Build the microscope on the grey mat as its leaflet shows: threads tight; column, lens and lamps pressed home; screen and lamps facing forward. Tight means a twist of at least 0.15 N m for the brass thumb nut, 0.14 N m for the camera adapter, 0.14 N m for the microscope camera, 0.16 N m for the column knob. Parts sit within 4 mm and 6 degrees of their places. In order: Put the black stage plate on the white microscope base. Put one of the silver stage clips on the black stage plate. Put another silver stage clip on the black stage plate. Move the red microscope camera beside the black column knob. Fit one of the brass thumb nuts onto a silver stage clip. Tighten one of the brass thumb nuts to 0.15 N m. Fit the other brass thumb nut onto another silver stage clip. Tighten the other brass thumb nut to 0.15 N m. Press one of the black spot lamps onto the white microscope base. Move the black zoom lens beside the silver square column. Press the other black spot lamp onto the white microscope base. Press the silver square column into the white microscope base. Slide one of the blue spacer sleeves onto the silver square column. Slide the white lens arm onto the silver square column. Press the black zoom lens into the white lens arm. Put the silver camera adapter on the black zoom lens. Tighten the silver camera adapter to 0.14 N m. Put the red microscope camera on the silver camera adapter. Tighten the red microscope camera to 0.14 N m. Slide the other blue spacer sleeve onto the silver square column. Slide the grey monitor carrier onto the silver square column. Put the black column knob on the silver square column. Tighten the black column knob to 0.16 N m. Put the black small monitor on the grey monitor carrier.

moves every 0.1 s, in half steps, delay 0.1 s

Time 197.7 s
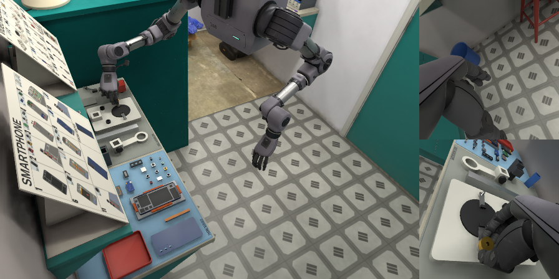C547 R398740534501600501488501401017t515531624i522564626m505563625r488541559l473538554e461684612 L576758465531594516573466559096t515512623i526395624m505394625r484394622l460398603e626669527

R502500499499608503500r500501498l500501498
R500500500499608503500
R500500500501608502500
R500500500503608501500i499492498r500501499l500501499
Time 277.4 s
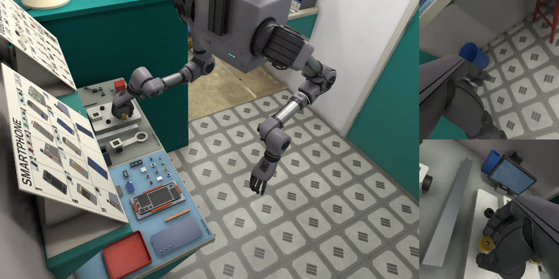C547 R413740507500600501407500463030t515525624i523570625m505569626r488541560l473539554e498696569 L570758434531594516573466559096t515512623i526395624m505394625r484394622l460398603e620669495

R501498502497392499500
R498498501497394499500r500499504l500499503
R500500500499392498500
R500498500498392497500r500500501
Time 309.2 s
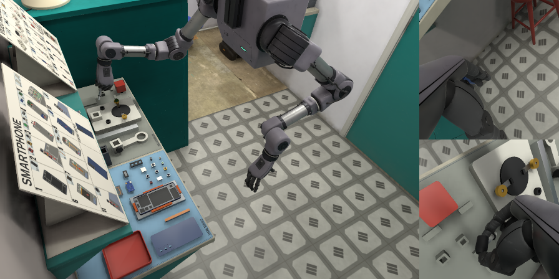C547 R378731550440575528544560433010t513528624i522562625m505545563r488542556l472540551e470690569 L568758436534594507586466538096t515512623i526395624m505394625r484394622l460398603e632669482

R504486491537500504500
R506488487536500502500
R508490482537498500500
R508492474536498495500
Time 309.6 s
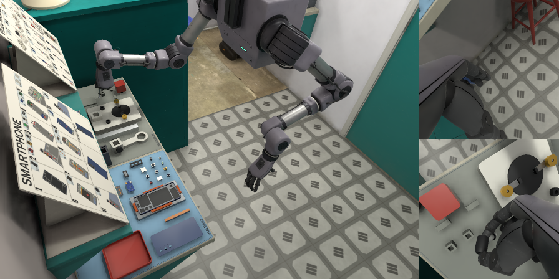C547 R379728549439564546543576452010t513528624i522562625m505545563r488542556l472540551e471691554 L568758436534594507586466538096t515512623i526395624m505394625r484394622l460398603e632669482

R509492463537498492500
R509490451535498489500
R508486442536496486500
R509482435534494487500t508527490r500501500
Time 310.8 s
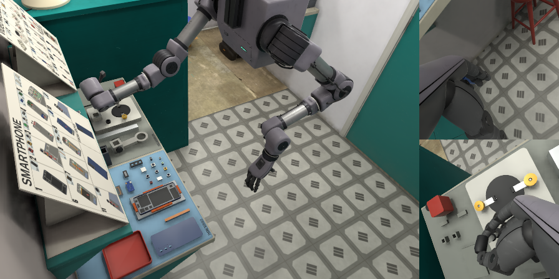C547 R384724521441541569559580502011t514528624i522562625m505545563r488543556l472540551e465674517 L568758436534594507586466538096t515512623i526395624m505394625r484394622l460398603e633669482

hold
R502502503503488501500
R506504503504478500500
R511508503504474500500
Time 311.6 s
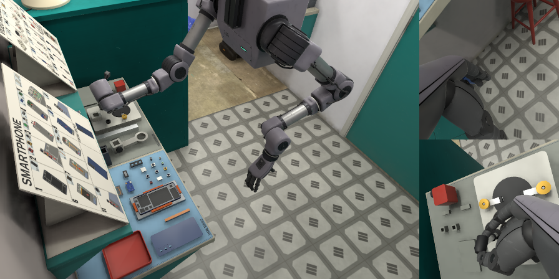C547 R385725521428539558557580517011t514528624i522562625m505545563r488543556l472540551e473682519 L568758436534594507586466538096t515512623i526395624m505394625r484394622l460398603e633669482

R500500500
hold
hold
R503500501500492500500
R503498501500486500500
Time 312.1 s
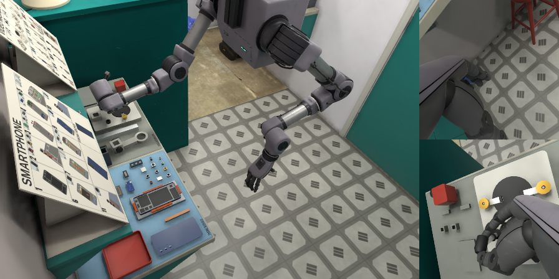C547 R385725521427539556557580518011t515528624i522562625m505545563r488543556l472540551e474683519 L568758436534594507586466538096t515512623i526395624m505394625r484394622l460398603e633669482

R504500502500490500500
hold
hold
hold
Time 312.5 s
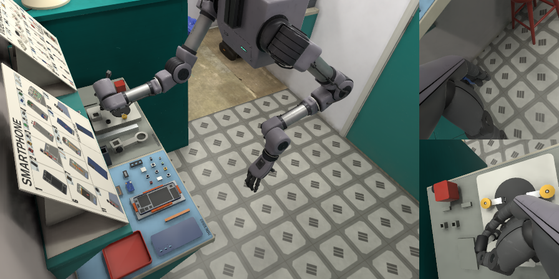C547 R385725521425539553556580521011t515528624i522562625m505545563r488543556l472540551e476685520 L568758436534594507586466538096t515512623i526395624m505394625r484394622l460398603e633669482

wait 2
R500502500
R500504500
R500506500
R500508500
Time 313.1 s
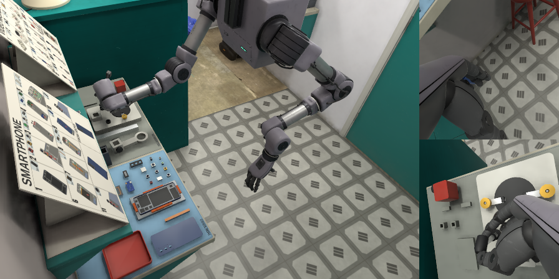C547 R385726521425539553556580520011t515528624i522562625m505545563r488543556l472540551e476684520 L568758436534594507586466538096t515512623i526395624m505394625r484394622l460398603e633669482

R500508500
R500508500
R500508500
R499510498503500501500
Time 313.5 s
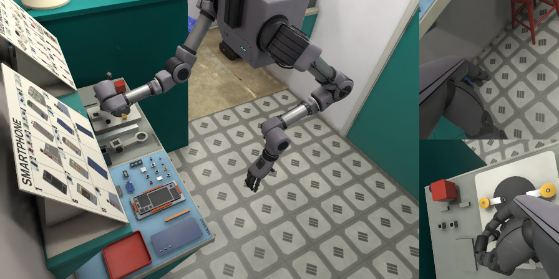C547 R385728521425539553556580521011t515528624i522562625m505545563r488543556l472540551e476684520 L568758436534594507586466538096t515512623i526395624m505394625r484394622l460398603e633669482

R499510498
R500510500
R500510500
R500510500
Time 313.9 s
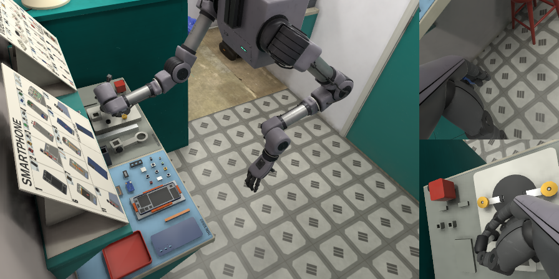C547 R385730521424538553556580522011t515528624i522562625m505545563r488543556l472540551e475684520 L568758436534594507586466538096t515512623i526395624m505394625r484394622l460398603e633669482

R500508500
R502508499
R500498500
hold
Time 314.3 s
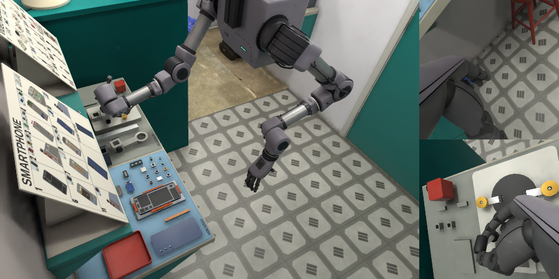C547 R385731521424538553556580522011t515527624i522561625m505545563r488543556l472540551e475684520 L568758436534594507586466538096t515512623i526395624m505394625r484394622l460398603e633669482

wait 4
R501498497t503516496i499485494
Rt500501500i500498500
Rt500499500i500501500
hold
Rt500499499i500500499
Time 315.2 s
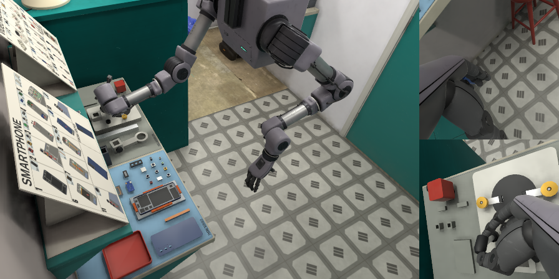C547 R385730520424538553556580521014t514526624i522564626m505545563r488543556l472540551e475684520 L568758436534594507586466538096t515512623i526395624m505394625r484394622l460398603e633669482

R502500499t500499500
R503500498t500496500i500503500
R507498496t501493500i501508500m500499505r500498504l500499504
R513494490t501495500i501509500m500498507r500497506l501498505
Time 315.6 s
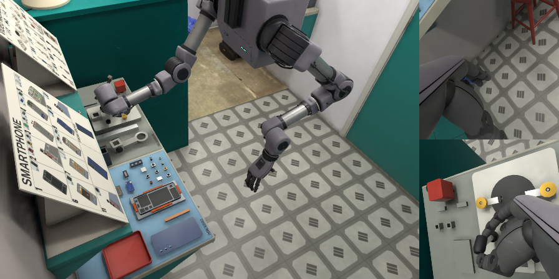C547 R386730520424538553556580521019t514523624i522567625m505544564r488543556l472540551e476684520 L568758436534594507586466538096t515512623i526395624m505394625r484394622l460398603e633669482

R520490486i500505500m500498508r500498507l501498506
R525486483m500500506r500499506l500499505
R526486481m500501504r500500504
R518492487m500501503l500500502
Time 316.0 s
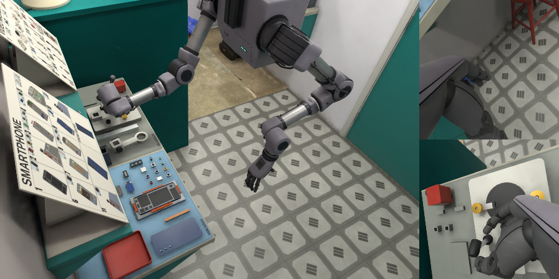C547 R391727516424538553556580521023t515520624i523573625m505543572r489540565l473538558e481686518 L568758436534594507586466538096t515512623i526395624m505394625r484394622l460398603e633669482

Rr500500501l500500501
Rr500500501
hold
hold
Rt500497501i500505501m500500504
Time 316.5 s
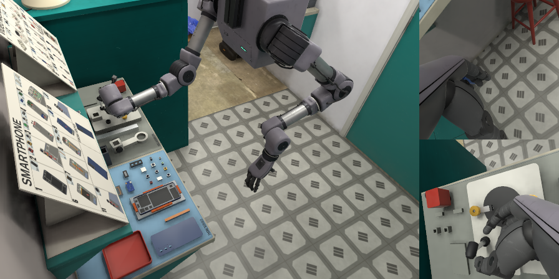C547 R391727516424538553556580522024t515520624i523572625m505543574r489540566l473538559e482686517 L568758436534594507586466538096t515512623i526395624m505394625r484394622l460398603e633669482

Rt500487502i501515502m500502521
Rt500476501i502526501m500522542
Rt500473498i503526498m500555545
Rt500480497i502516497m500554529
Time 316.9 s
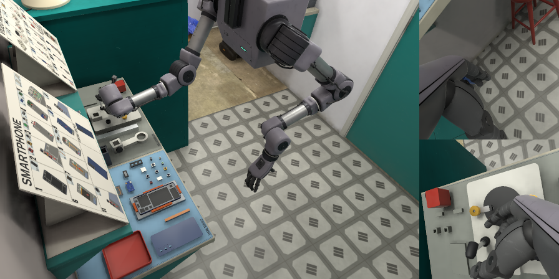C547 R391727516424538553556580522068t515498625i525598627m505563616r489540566l473538559e481686517 L568758436534594507586466538096t515512623i526395624m505394625r484394622l460398603e633669482

Ri501508498m500541510
Rm500519500
hold
hold
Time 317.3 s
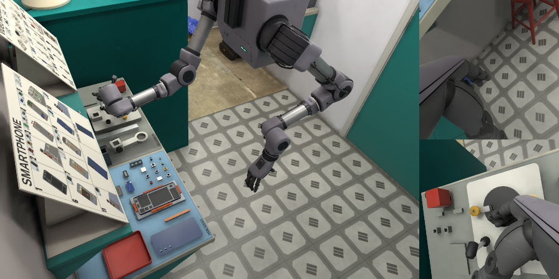C547 R391727516424538553556580522096t515488623i526605624m505606625r489540566l473538559e481686517 L568758436534594507586466538096t515512623i526395624m505394625r484394622l460398603e633669482

R506486515t500502501i500496501m500498500
R514472536t500505501i499492501m500494500
R527476563t500508501i499489501m500491500
R535482586t500511501i499489500m500490500
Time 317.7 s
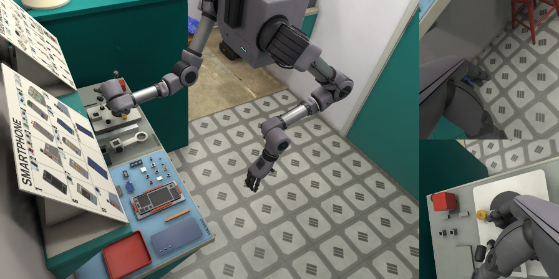C547 R394723523424539553556580521093t515491624i525597626m505601625r489540566l473538559e486690522 L568758436534594507586466538096t515512623i526395624m505394625r484394622l460398603e633669482

R539480595t500512501i499490500m500489500
R537474592i499490500m500489500
R530478573i500495500m500489500
R522486547t500502498i500496500m500495500
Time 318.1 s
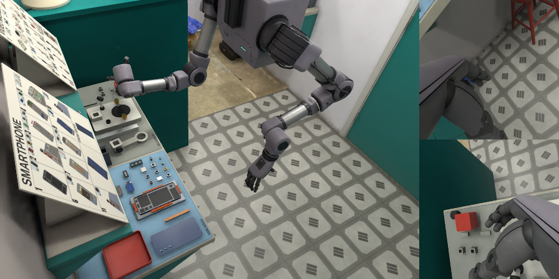C547 R402718542424538552556580521068t515504625i524585625m505587625r489540566l473538559e495698534 L568758436534594507586466538096t515512623i526395624m505394625r484394622l460398603e633669482

R511492524t500505499i500498500m500496500
Rt500503500
Rt500504500
Ri500498500m500498500
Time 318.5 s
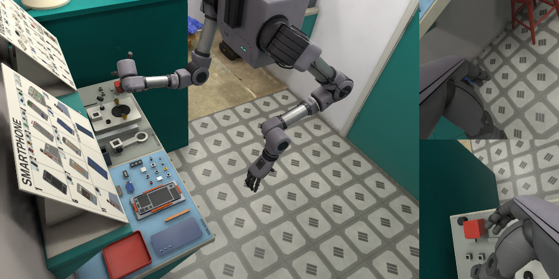C547 R404717545424538553556580522061t515508625i524584625m505583625r489540566l473538559e496698536 L568758436534594507586466538096t515512623i526395624m505394625r484394622l460398603e633669482

Rt500501500i500499500m500499500 B500500501
B501498507
Rt500501500i500501500m500501500 B503493518
B505488532
B506484545
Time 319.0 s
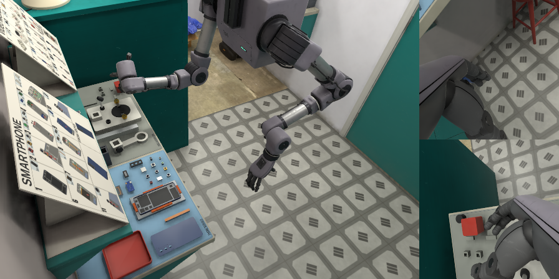C547 R401717541423538550555580524059t515509625i524583625m505583625r489540566l473538559e493698535 L570758437534594508585466541096t515512623i526395624m505394625r484394622l460398603e632669488

B508481555
R502500499500498500500 B510479564
B511477570
B511475573
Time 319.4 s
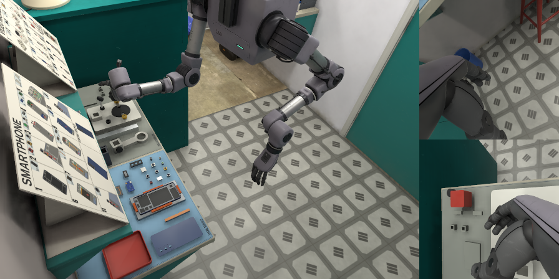C547 R391717520415538536550580533059t515510625i524583625m505583625r489540566l473538559e482698530 L575758448532594514576466555096t515512623i526395624m505394625r484394622l460398603e627669509

B511474575
B511475573
B511477569
B510479562
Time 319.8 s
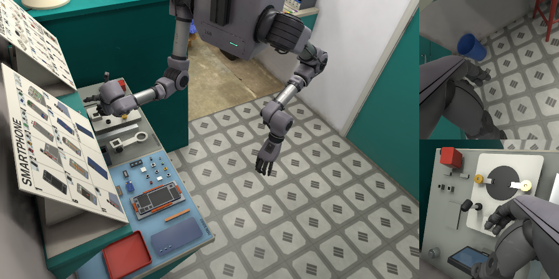C547 R383717491409538516541580544059t515510625i524583625m505583625r489540566l473538559e470698521 L579758462528594521562466571096t515512623i526395624m505394625r484394622l460398603e616669533

B508482553
B507485544
B505489532
B503494519
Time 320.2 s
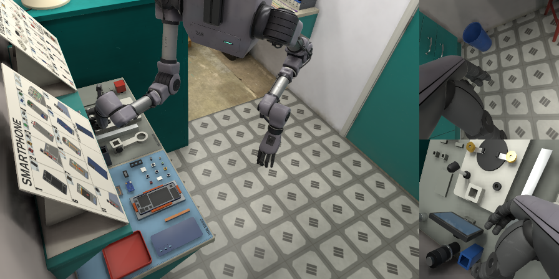C547 R382717471408538502534580549059t515510625i524583625m505583625r489540566l473538559e463698514 L579758472524594525550466579096t515512623i526395624m505394625r484394622l460398603e607669546

hold
hold
hold
R498500501
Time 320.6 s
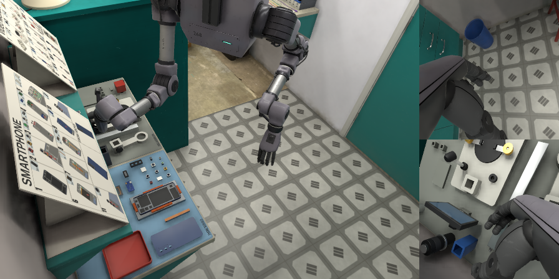C547 R382717468408538499533580550059t515510625i524583625m505583625r489540566l473538559e463698514 L580758473524594525549466580096t515512623i526395624m505394625r484394622l460398603e606669547

hold
hold
R498492501493504504500
R497484499487510510500
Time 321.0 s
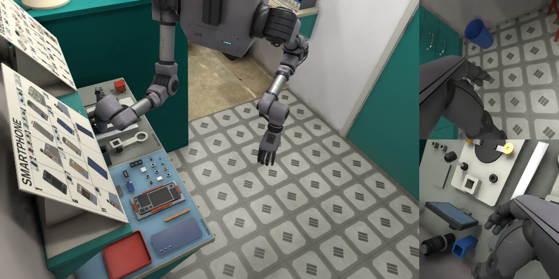C547 R382717468407538500533581549059t515510625i524583625m505583625r489540566l473538559e463699514 L580758473524594525549466580096t515512623i526395624m505394625r484394622l460398603e606669547

R496482500480514514500
R494486501475518517500
R493490504473520518500
R493492504472520516500
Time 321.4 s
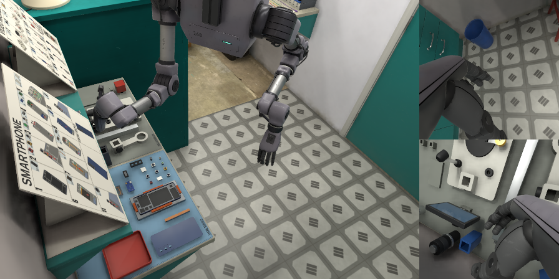C547 R381713468404528505528591532059t515510625i524583625m505583625r489540566l473538559e464699515 L579758473524594525549466580096t515512623i526395624m505394625r484394622l460398603e606669547

R494494506472520516500
R495494507472520516500
R495496507472518516500
R492496507471518517500
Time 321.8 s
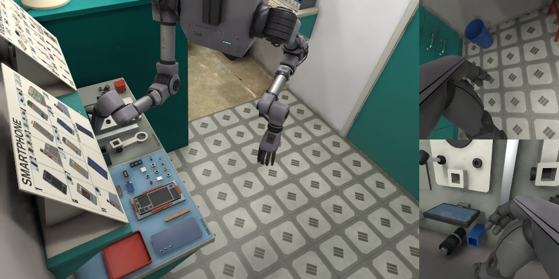C547 R379711470403519515520598508059t515510625i524583625m505583625r489540566l473538559e465700518 L579758473524594525549466580096t515512623i526395624m505394625r484394622l460398603e606669547

R493496508471520517500
R494498510470520515500
R493498508471518514500
R494498510471518514500
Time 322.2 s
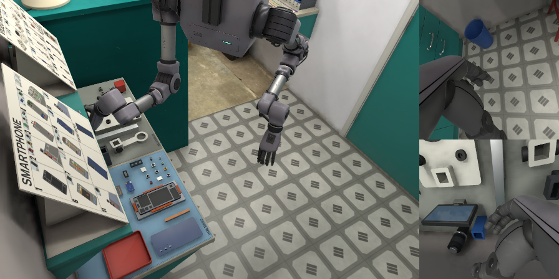C547 R378710472404512526507598483059t515510625i524583625m505583625r489540566l473538559e465701522 L580758473524594525549466580096t515512623i526395624m505394625r484394622l460398603e606669547

R493500511471518514500
R494500513470518515500
R494500513470518515500
R492500514471518514500
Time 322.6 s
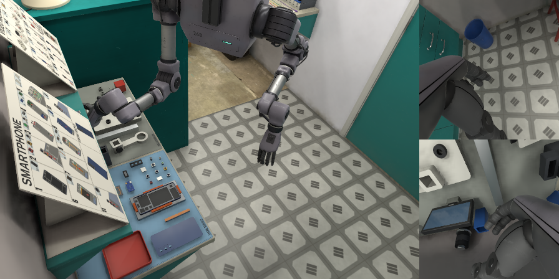C547 R377710475408509538493592462059t515510625i524583625m505583625r489540566l473538559e465702526 L579758473524594525549466580096t515512623i526395624m505394625r484394622l460398603e606669547

R492500514470516515500
R492500514470516515500
R492502518470516515500
R489500518470516515500
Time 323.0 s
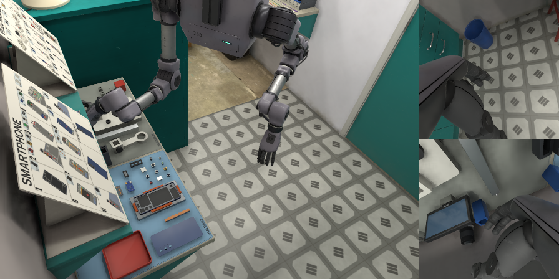C547 R375710479412508548477579443059t515510625i524583625m505583625r489540566l473538559e464702531 L580758473524594525549466580096t515512623i526395624m505394625r484394622l460398603e606669547

R489500520470516515500
R487500521470516515500
R486500524470516515500
R485498527471514517500
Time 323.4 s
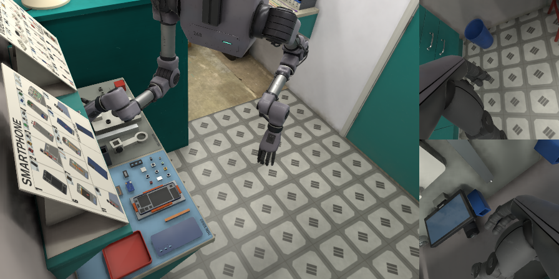C547 R373710484418511556461561431059t515510625i524583625m505583625r489540566l473538559e462703538 L579758473524594525549466580096t515512623i526395624m505394625r484394622l460398603e606669547

R485498530472514519500
R483498531470514520500
R479498533470512520500
R478498534470512520500
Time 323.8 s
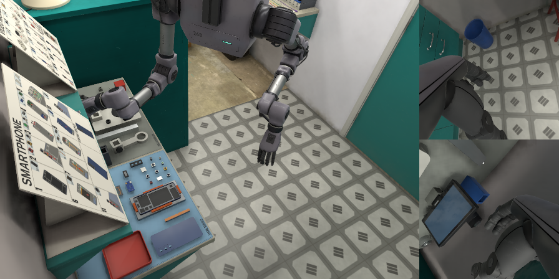C547 R369710490422513562446537424059t515510625i524583625m505583625r489540566l473538559e458703547 L580758473524594525549466580096t515512623i526395624m505394625r484394622l460398603e606669547

R478496534471510521500
R477494532471508521500
R477494532468508521500
R474494531468506521500
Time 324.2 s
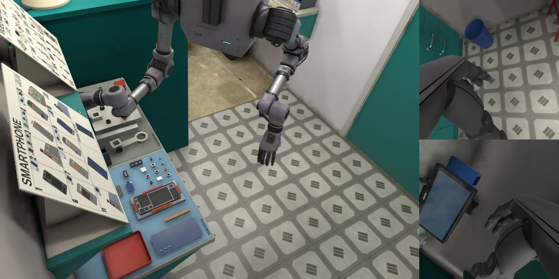C547 R364709498425516564437510423059t515510625i524583625m505583625r489540566l473538559e453701556 L580758473524594525549466580096t515512623i526395624m505394625r484394622l460398603e606669547

R473494529470504520500
R472494528469502518500
R471492526466500517500
R472494523465500515500
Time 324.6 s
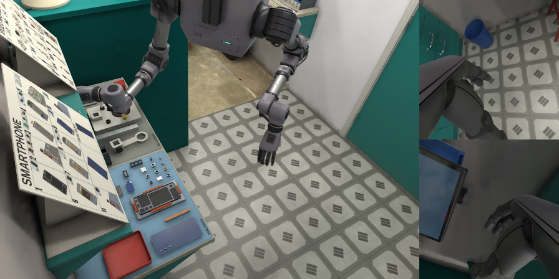C547 R358708504424521561435482426059t515510625i524583625m505583625r489540566l473538559e446697565 L579758473524594525549466580096t515512623i526395624m505394625r484394622l460398603e606669547

R470496520464498514500
R471496517465498511500
R471496514463498508500
R472500511464496505500
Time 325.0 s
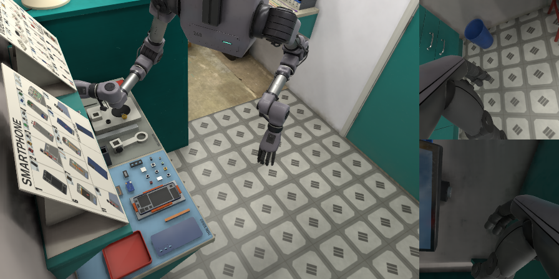C547 R351707508421529554439457434059t515510625i524583625m505583625r489540566l473538559e439693571 L579758473524594525549466580096t515512623i526395624m505394625r484394622l460398603e606669547

R473502509463496503500
R475504505462498499500
R475506501463498496500
R477506500462498494500
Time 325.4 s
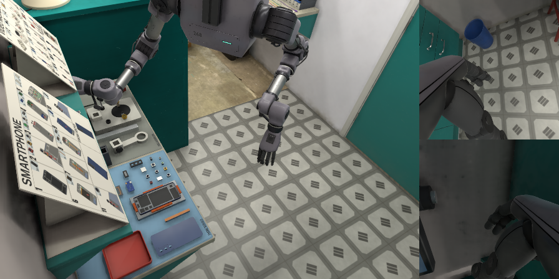C547 R346708509420543541441439448059t515510625i524583625m505583625r489540566l473538559e434689574 L579758473524594525549466580096t515512623i526395624m505394625r484394622l460398603e606669547

R478508499461500492500
R483508498466500492500
R490506499479500496500
R496502500
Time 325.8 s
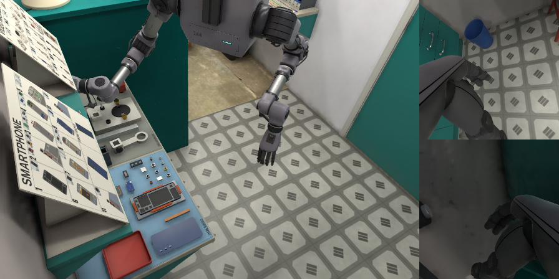C547 R341710508422556528437430465059t515510625i524583625m505583625r489540566l473538559e431688576 L579758473524594525549466580096t515512623i526395624m505394625r484394622l460398603e606669547

hold
hold
R494504497485500495500
R485510495469502490500
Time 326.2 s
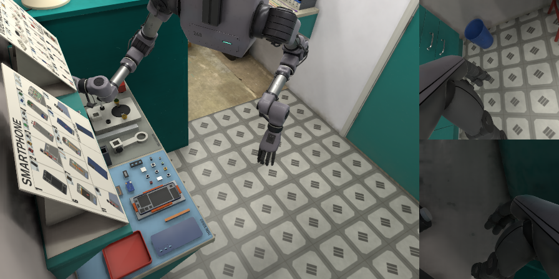C547 R341711508422557527437430467059t515510625i524583625m505583625r489540566l473538559e430687575 L580758473524594525549466580096t515512623i526395624m505394625r484394622l460398603e606669547

R483510494465502488500
R486512492464502486500
R489512493464504486500
R488512491464504486500
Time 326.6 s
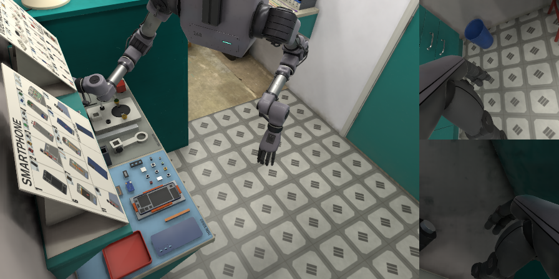C547 R338714506429570511430430487059t515510625i524583625m505583625r489540566l473538559e428686575 L579758473524594525549466580096t515512623i526395624m505394625r484394622l460398603e606669547

R490512490465504488500
R490512490464504486500
R491514489466506485500
R493512488468506484500
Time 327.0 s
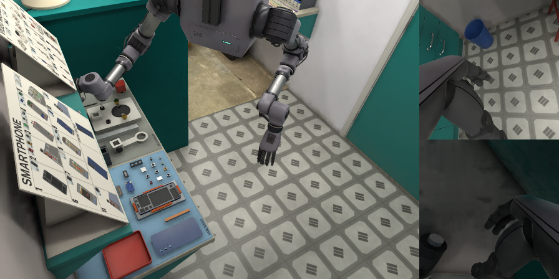C547 R336717503437577493422437508059t515510625i524583625m505583625r489540566l473538559e426685574 L580758473524594525549466580096t515512623i526395624m505394625r484394622l460398603e606669547

R495512487468506484500
R495512487466506485500
R494512485466508485500
R496512484468508484500
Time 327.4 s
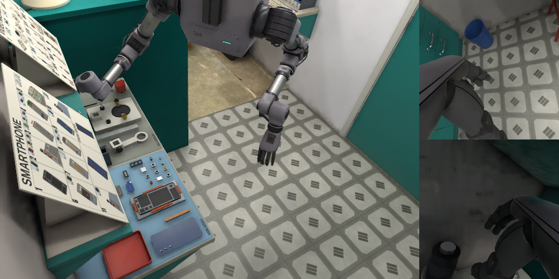C547 R335720499446580475416452526059t515510625i524583625m505583625r489540566l473538559e425685573 L579758473524594525549466580096t515512623i526395624m505394625r484394622l460398603e606669547

R497512483468508481500
R497512483468508481500
R497512483468508484500
R499512482468510484500
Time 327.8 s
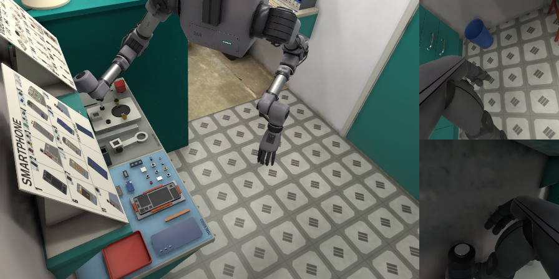C547 R334722495454579459413471541059t515510625i524583625m505583625r489540566l473538559e424685572 L579758473524594525549466580096t515512623i526395624m505394625r484394622l460398603e606669547

R500512479468510481500
R501512478470508480500
R501512481476506486500
R499510487483504491500
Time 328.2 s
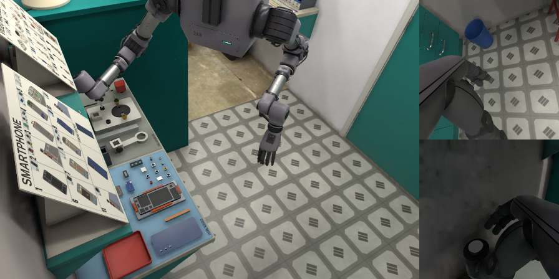C547 R334725490461573443414494551059t515510625i524583625m505583625r489540566l473538559e423686569 L579758473524594525549466580096t515512623i526395624m505394625r484394622l460398603e606669547

R500506493
hold
R501500502500500500500
hold
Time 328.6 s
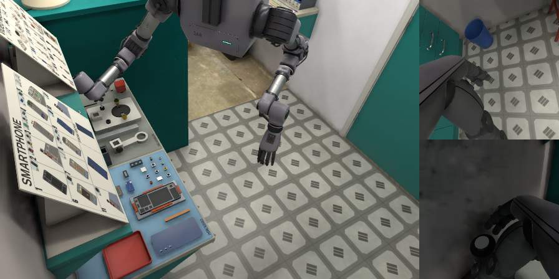C547 R334726488463571440415499552059t515510625i524583625m505583625r489540566l473538559e423686569 L579758473524594525549466580096t515512623i526395624m505394625r484394622l460398603e606669547

R500500500
R499502498
R498510497
R497516495499502498500
